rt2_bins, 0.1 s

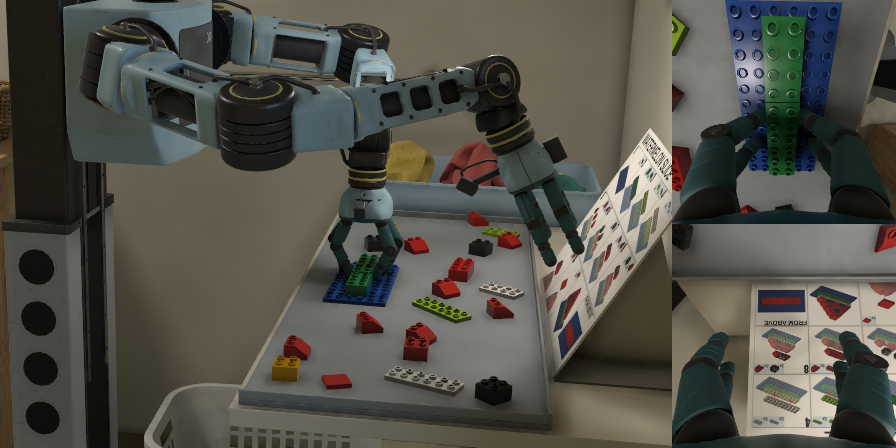R 662 -248 176, 48 0 -88, 0 100 0, 112, tips 19 -66 131, 19 66 131, -19 66 131, -19 -66 131. L 382 24 32, 0 -2 -100, -100 2 0, 22, tips 18 18 131, 19 -21 132, -19 -34 131, -19 35 130. Base. Camera 552 -1675 559, -12 96 -26, 99 13 3

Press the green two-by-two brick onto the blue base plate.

0 128 128 128 128 128 128 0 128 128 128 128 128 128 128 128 128 128 128 128 128 128 128 128 128 128 214 128 128 128 128 128 128 128 128 128 128 128 128 128 128 128
